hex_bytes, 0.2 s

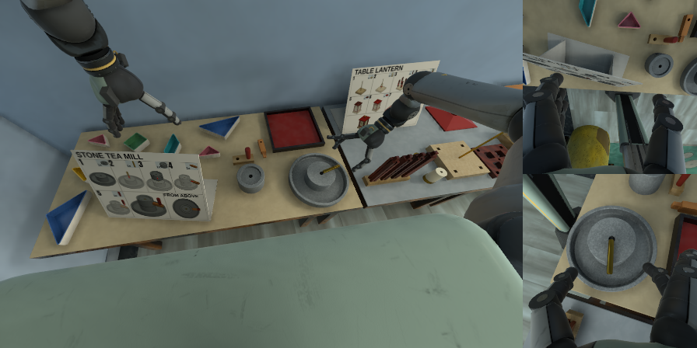R 333 599 401, -55 79 -27, -49 -5 87, 98, tips 0 -59 145, 23 99 132, 0 57 147, -23 103 129. L -303 357 346, 0 100 0, 99 0 14, 126, tips 0 76 145, 23 -74 147, 0 -74 147, -23 -74 147. Base. Camera 1548, 0 88 48, 100 0 0

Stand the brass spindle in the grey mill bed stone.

7EA7F97D97AB84E916375800800800800800800800800800800800800802804800800800800000800800800800800800800800800800800800800800800
